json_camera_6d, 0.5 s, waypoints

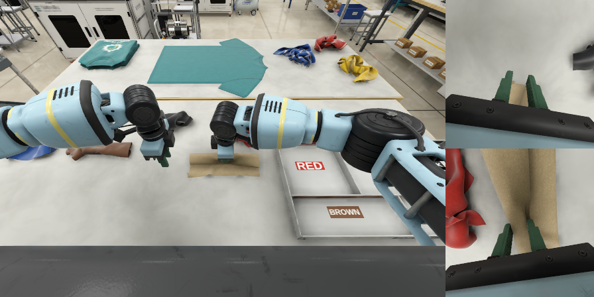R 9 27 626, 0 49 87, -1 87 -49, 28. L -180 33 549, 0 61 79, -1 -79 61, 26. Base. Head 0 52. Camera 1360, 0 -62 -79
{"right": {"position": [0.009, 0.027, 0.626], "rotation": [1.000, 0.006, -0.007, -0.009, 0.874, -0.486], "gripper": 0.028}, "left": {"position": [-0.180, 0.033, 0.549], "rotation": [-1.000, 0.007, -0.007, -0.009, -0.789, 0.614], "gripper": 0.026}, "base": [0.000, 0.000, 0.000], "head": [0.000, 0.908]}

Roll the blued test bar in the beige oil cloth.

{"right": {"position": [0.009, 0.031, 0.622], "rotation": [1.000, 0.007, -0.005, -0.009, 0.959, -0.282], "gripper": 0.000}, "left": {"position": [-0.180, 0.033, 0.549], "rotation": [-1.000, 0.006, -0.007, -0.009, -0.789, 0.614], "gripper": 0.026}, "base": [0.000, 0.000, 0.000], "head": [-0.001, 0.907]}
